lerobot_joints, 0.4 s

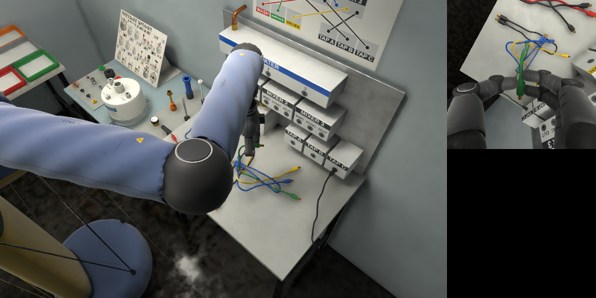R joints 93 62 -106 104 -77 -7 88, 721 -486 1078, 6 -7 -100, 73 69 0, 7, tips 0 -17 158, 15 10 161, -15 15 160. Torso joints 926. Base. Camera 254 -969 1961, 35 49 -80, 76 -64 -6
{"j1.pos": 93.4, "j2.pos": 61.7, "j3.pos": -106.2, "j4.pos": 103.5, "j5.pos": -76.7, "j6.pos": -7.0, "j7.pos": 88.0, "grip.pos": 5, "thumb_x.pos": 0.0, "thumb_y.pos": -17.3, "thumb_z.pos": 158.4, "index_x.pos": 15.2, "index_y.pos": 10.1, "index_z.pos": 161.3, "middle_x.pos": -15.2, "middle_y.pos": 14.8, "middle_z.pos": 160.3, "t1.pos": 926.4, "forward.pos": 0.0, "left.pos": 0.0, "turn_left.pos": 0.0}

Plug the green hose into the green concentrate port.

{"j1.pos": 97.7, "j2.pos": 60.2, "j3.pos": -111.1, "j4.pos": 106.7, "j5.pos": -74.4, "j6.pos": -5.6, "j7.pos": 79.6, "grip.pos": 0, "thumb_x.pos": 0.0, "thumb_y.pos": -9.5, "thumb_z.pos": 154.4, "index_x.pos": 15.2, "index_y.pos": 2.5, "index_z.pos": 156.7, "middle_x.pos": -15.2, "middle_y.pos": 8.4, "middle_z.pos": 157.7, "t1.pos": 928.5, "forward.pos": 0.0, "left.pos": 0.0, "turn_left.pos": 0.0}
